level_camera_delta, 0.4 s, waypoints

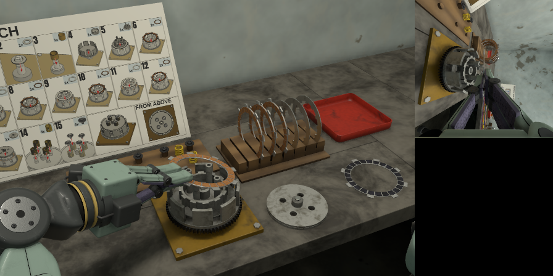R -61 416 496, 69 29 67, 21 -96 20, 1. Base. Camera 538, -1 57 82, 100 3 0

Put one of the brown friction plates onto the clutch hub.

R502512501500499500499 B500500500
